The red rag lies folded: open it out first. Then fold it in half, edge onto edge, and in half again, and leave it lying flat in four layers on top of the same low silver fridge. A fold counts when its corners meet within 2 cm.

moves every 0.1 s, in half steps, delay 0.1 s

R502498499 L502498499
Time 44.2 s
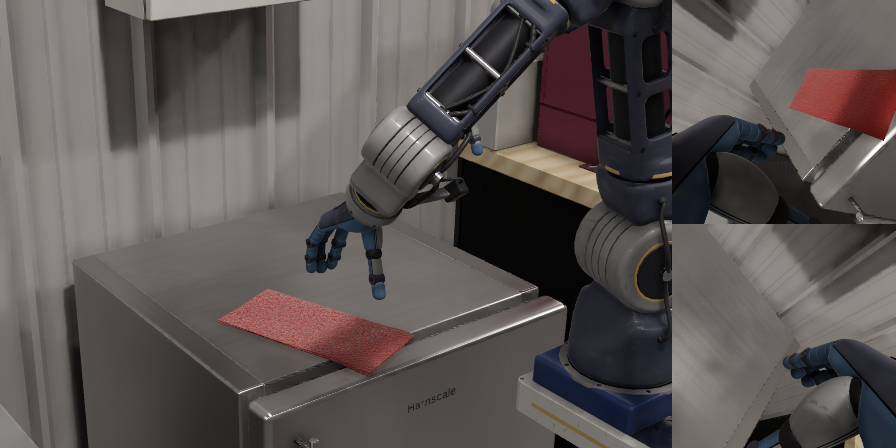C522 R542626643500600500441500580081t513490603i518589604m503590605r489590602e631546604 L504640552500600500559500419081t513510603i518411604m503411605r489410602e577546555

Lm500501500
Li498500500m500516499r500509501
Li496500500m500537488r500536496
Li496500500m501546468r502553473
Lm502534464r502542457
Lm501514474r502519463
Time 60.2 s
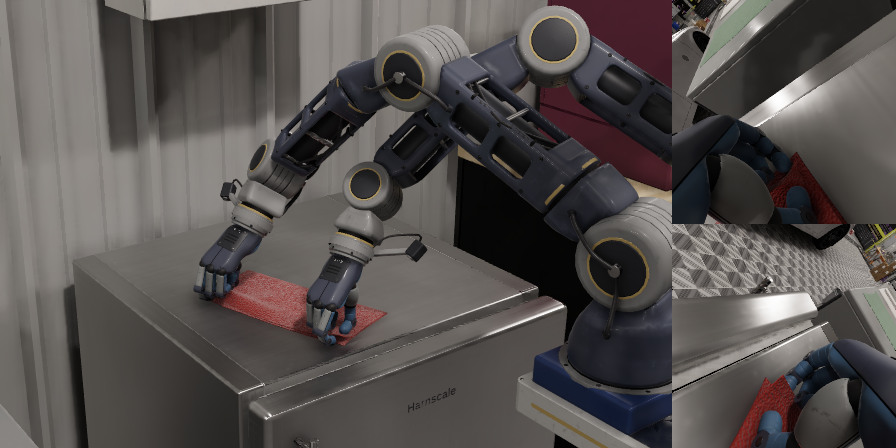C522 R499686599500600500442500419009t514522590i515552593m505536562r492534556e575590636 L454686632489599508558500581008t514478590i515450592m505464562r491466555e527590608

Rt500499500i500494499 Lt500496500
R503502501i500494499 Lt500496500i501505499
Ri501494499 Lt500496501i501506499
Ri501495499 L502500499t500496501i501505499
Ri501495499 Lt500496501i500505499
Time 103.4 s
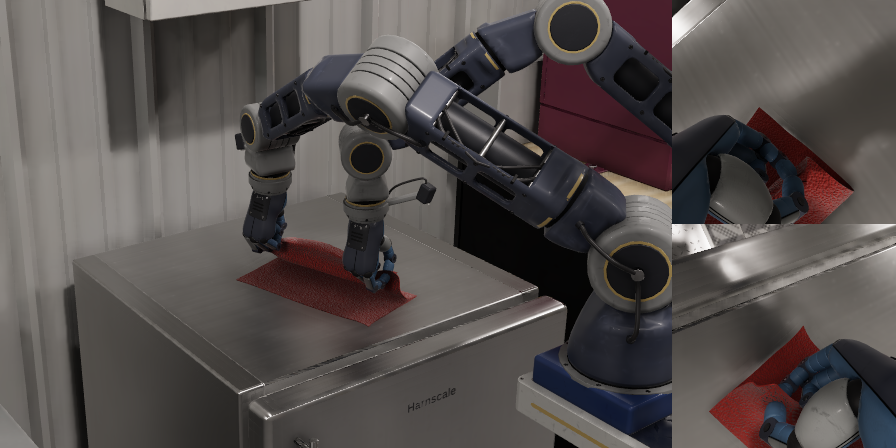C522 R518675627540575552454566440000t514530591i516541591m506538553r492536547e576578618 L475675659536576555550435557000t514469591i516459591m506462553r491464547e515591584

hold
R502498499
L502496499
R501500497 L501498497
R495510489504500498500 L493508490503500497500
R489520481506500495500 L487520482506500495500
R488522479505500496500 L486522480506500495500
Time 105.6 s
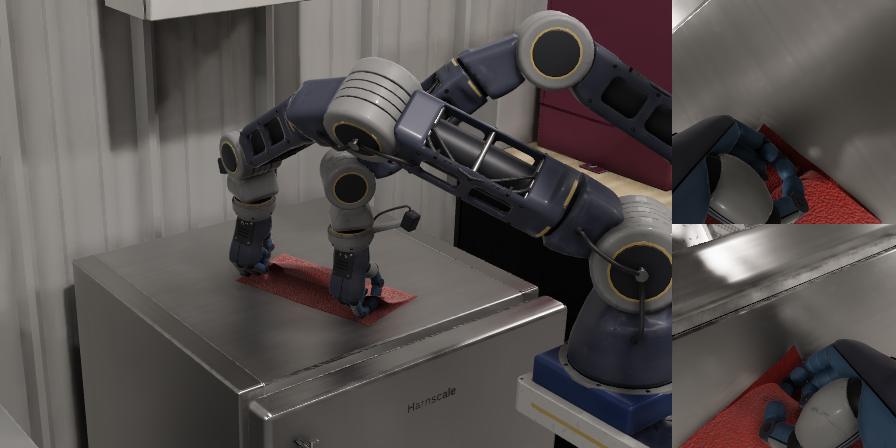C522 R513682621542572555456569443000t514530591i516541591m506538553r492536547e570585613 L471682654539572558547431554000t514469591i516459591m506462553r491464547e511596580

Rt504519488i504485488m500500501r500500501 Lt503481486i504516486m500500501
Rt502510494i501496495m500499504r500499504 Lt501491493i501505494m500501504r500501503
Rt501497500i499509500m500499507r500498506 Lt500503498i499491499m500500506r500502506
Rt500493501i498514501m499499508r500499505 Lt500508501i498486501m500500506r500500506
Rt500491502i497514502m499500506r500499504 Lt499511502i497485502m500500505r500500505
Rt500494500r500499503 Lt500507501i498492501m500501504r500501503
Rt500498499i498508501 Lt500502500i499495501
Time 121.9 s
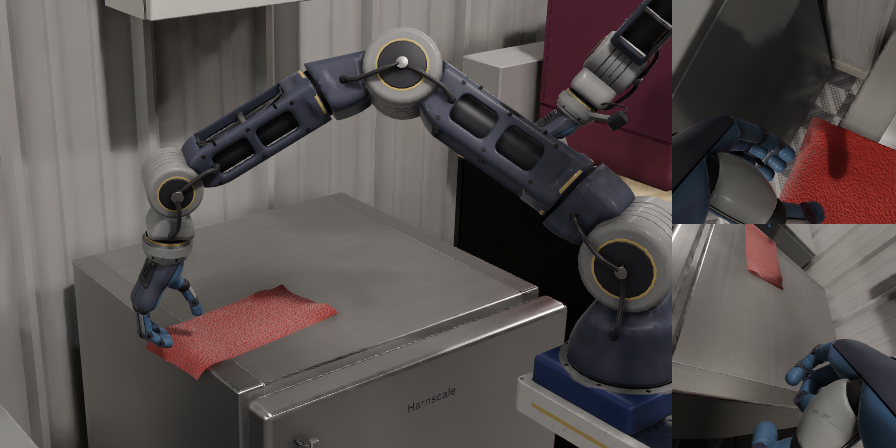C522 R578649660500600500400500498026t514513590i513565591m505536563r492534555e639546617 L445675591547582532575444535041t512487604i517434606m504434605r489434602e517592593

L490496487504472480500
L491496486503472479500
L492498488503474479500
L497498493503484488500
hold
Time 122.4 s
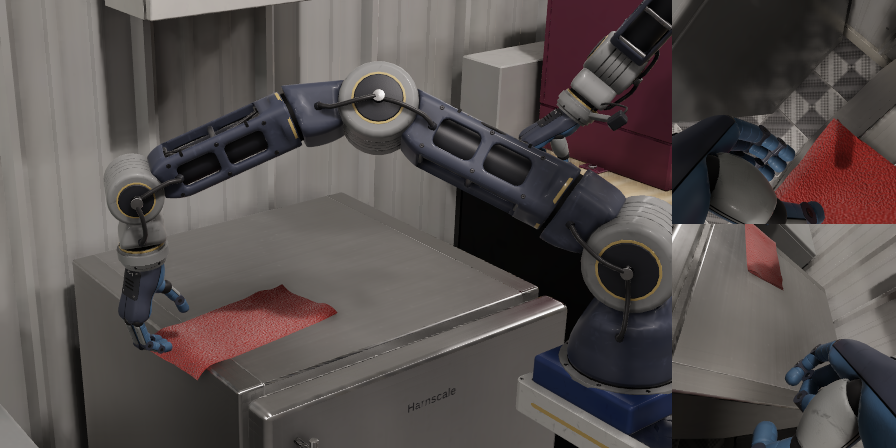C522 R578649660500600500400500498026t514513590i513565591m505536563r492534555e639546617 L442675588551572547552430549041t512487604i517434606m504434605r489434602e511601587

hold
hold
L498520501
L497540503502500499500
L501544506
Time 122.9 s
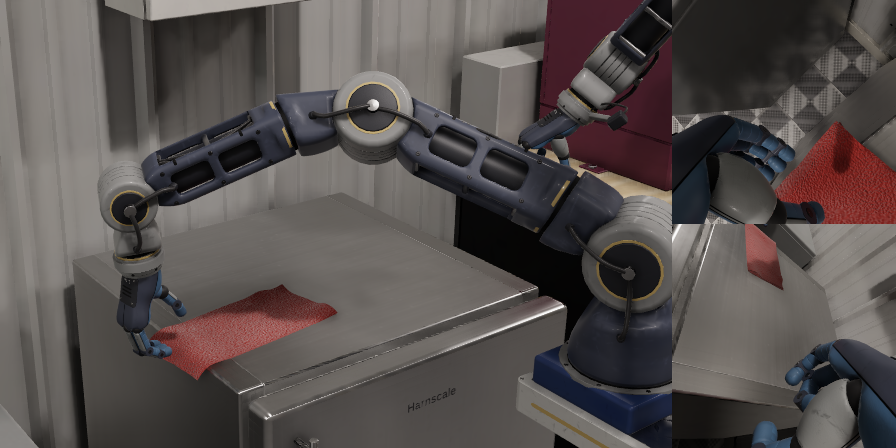C522 R578649660500600500400500498026t514513590i513565591m505536563r492534555e639546617 L442679589552571548551429549041t512487604i517434606m504434605r489434602e510603587

L505534506
L509522509
L514514511e507500519
L517506514e510494522
L517500512
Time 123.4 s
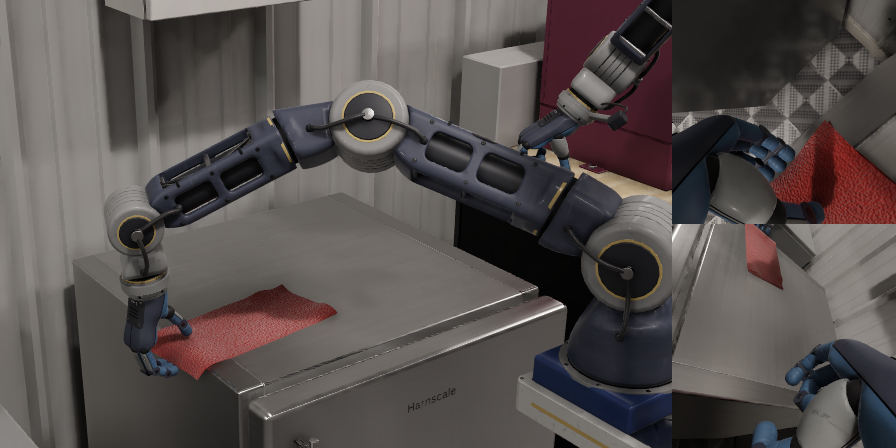C522 R578649660500600500400500498026t514513590i513565591m505536563r492534555e639546617 L444685592552570549551429548041t512487604i517434606m504434605r489434602e510605591

L510498507
hold
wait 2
L498498496t500508500i500492500m500492500r500491500
L495498494501500502500t500510500i500490500m500490500r500490500
L494498492
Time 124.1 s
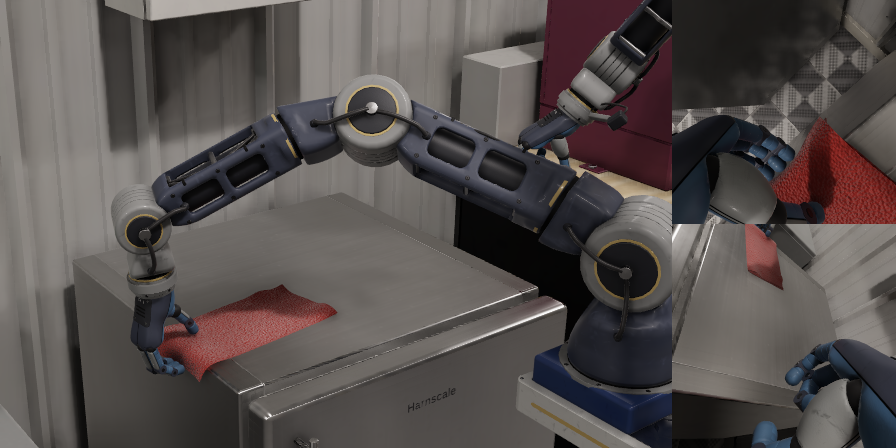C522 R578649660500600500400500498026t514513590i513565591m505536563r492534555e639546617 L445686593552571549551429548049t512491605i517430606m503430606r489429602e511604591

L497498493
L498502496
L499504498r500499500
L501502497
hold
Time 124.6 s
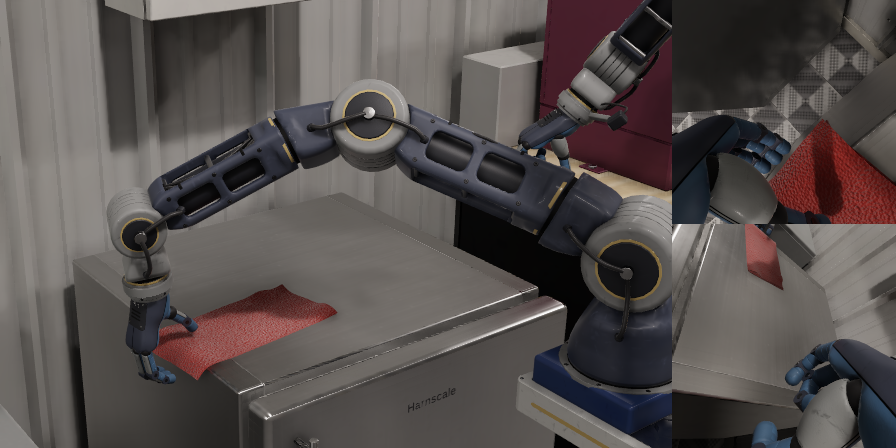C522 R578649660500600500400500498026t514513590i513565591m505536563r492534555e639546617 L444686592551571549552429548060t512497605i517424606m503425605r489424602e510605590

hold
hold
L507498506
L513498509
L515498513
L514496511
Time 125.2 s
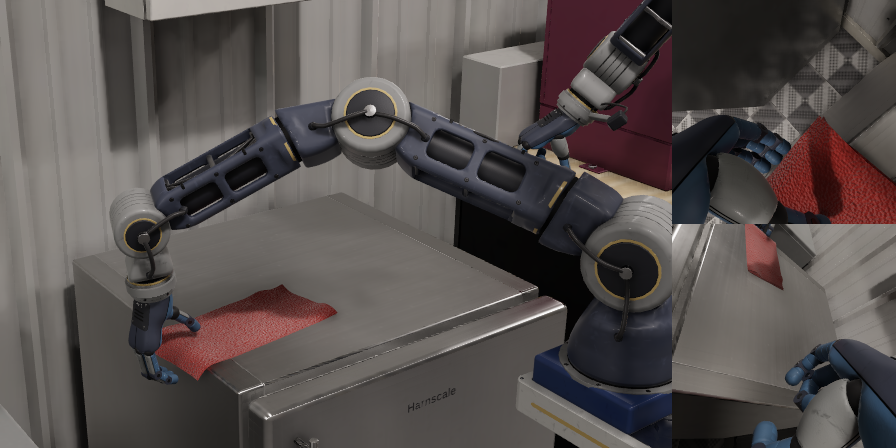C522 R578649660500600500400500498026t514513590i513565591m505536563r492534555e639546617 L445686593551571549552429548060t512497604i517424606m503425605r489424602e511604592

L510492507
L506490504497500499500t500495500i500504500m500505500r500505500
L503486501
L501484497500500500500t500495500i500504500m500505500r500505500
L499482494t500496500i500504500m500503500r500503500
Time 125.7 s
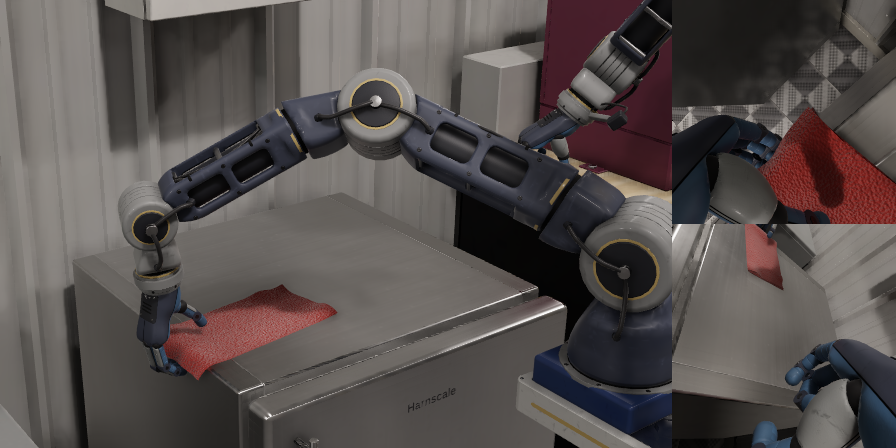C522 R578649660500600500400500498026t514513590i513565591m505536563r492534555e639546617 L447684594551571548551430549053t512493605i517428606m504429605r489428602e513601593

L497484495t500496500i500502500r500505500
L498488496t501484498i500508499m500505499r500505500
Lt501494500i500504500m500503500r500505500
L502498499t500503500i500499500m500499500r500498500
hold
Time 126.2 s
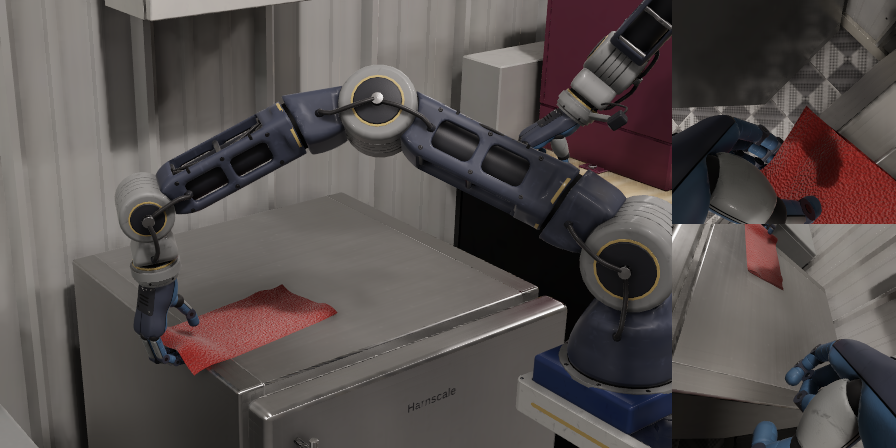C522 R578649660500600500400500498026t514513590i513565591m505536563r492534555e639546617 L446682594551571548551430549036t513483604i517434605m504434605r489435602e513601592

hold
hold
hold
Lt500501500
hold
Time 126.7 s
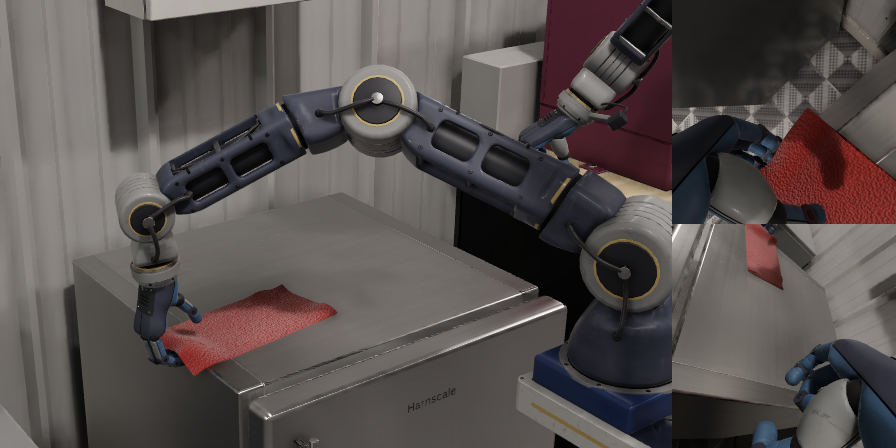C522 R578649660500600500400500498026t514513590i513565591m505536563r492534555e639546617 L446682594551571548551429549046t512489604i517431605m504431605r489431602e513601592

hold
L499498498t500495500i500505500m500505500r500505500
L498500496
L498500496t500495500i500505500m500505500r500505500
L498500496t500496500i500505500m500505500r500505500
L498500496t500496500i500505500m500505500r500505500
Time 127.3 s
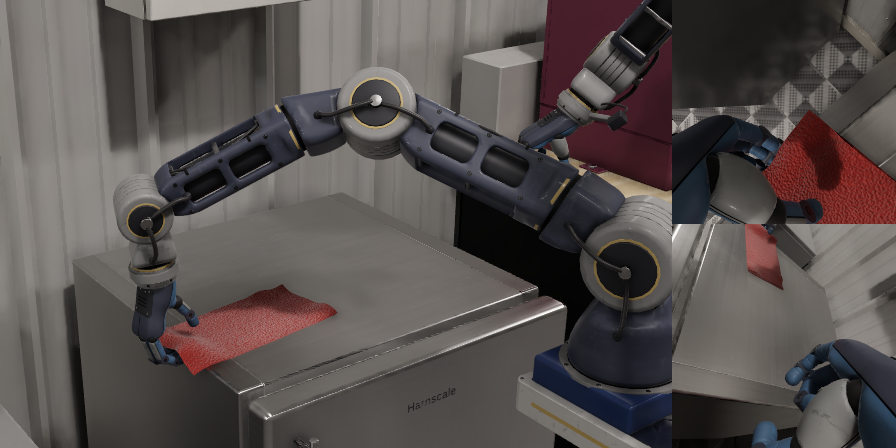C522 R578649660500600500400500498026t514513590i513565591m505536563r492534555e639546617 L446682593551571548551429549034t513484604i517437605m504437605r489437602e512602592

L498500496t500496500i500505500m500505500r500505500
L500500496t500496500i500505500m500505500r500505500
L499500494t500496500i500505500m500505500r500506500
L497500495t500496500i500505500m500505500r500506500
L498500496t500496500i500505500m500505500r500506500
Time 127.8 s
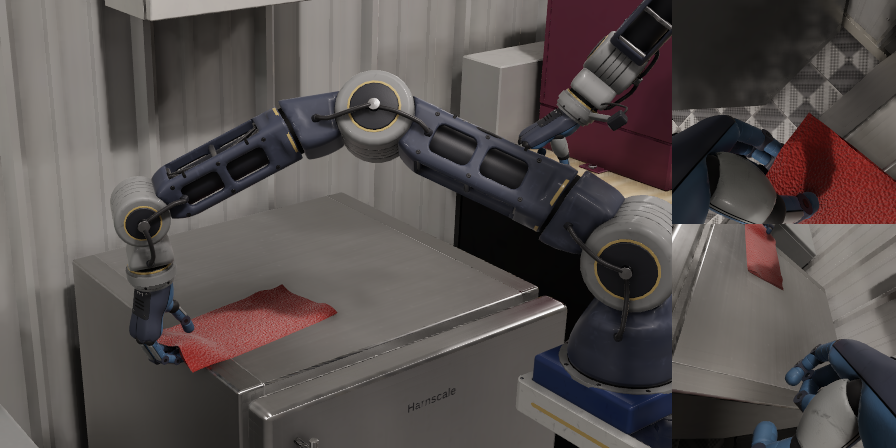C522 R578649660500600500400500498026t514513590i513565591m505536563r492534555e639546617 L445683592551571548551429549021t513479604i517445605m504445605r489446602e511603591

L498500496t500496500i500505500m500505500r500506500
L498500496t500496500i500506500m500505500r500506500
L498500496t500495500i500506500m500505500r500506500
L498498496t500495500i500506500m500505500r500506500
L498498496t500495500i500506500m500505500r500506500
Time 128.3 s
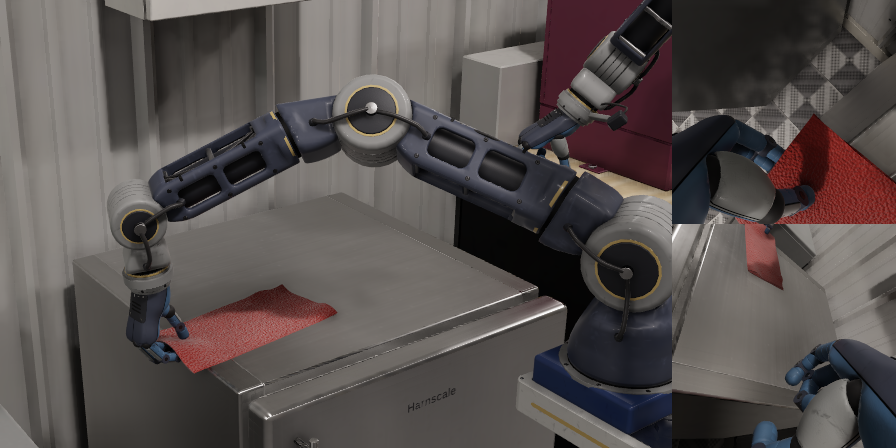C522 R578649660500600500400500498026t514513590i513565591m505536563r492534555e639546617 L444683592551571548551429549006t513472605i517454606m504453606r489455603e511604590

L498500496t500495500i500506499m500505500r500506499
Lt500495500i500507498m500506500r500505499
Lt500493499m500506499
Li500503499m500503498
Lt501486495i499507497m500505497
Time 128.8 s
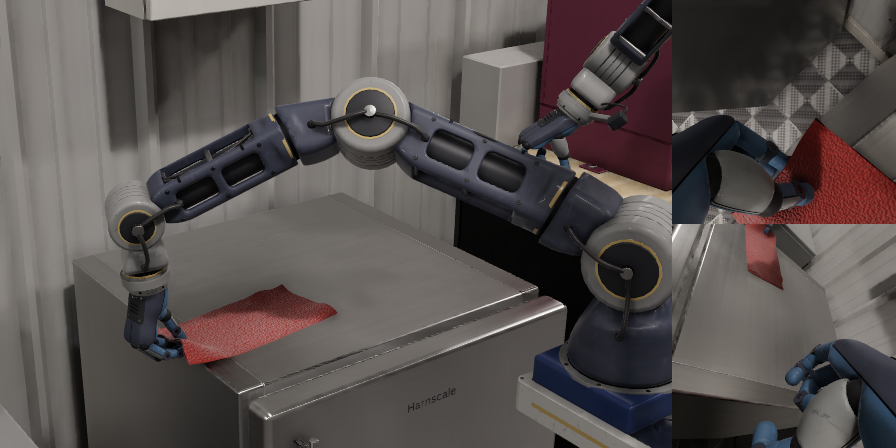C522 R578649660500600500400500498026t514513590i513565591m505536563r492534555e639546617 L443684591551571548551429549001t513471606i518458606m503457607r489462602e510604590

Lt501480492i499511495m500506496
Lt502478492i499512495m501507497
Lm501507496
hold
Lm501508496
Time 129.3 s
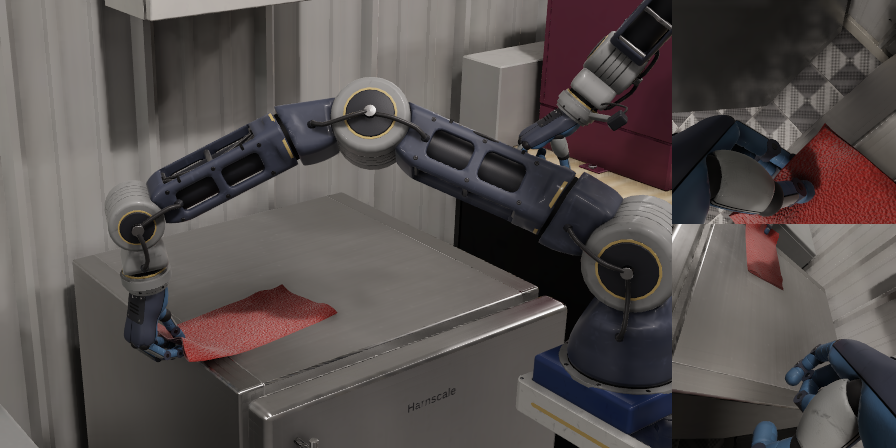C522 R578649660500600500400500498026t514513590i513565591m505536563r492534555e639546617 L443684591551571548551429549000t515470606i522458605m503457606r489462602e510604590

Lm501508496
hold
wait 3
Le498490481
Le496482467
Le497482464
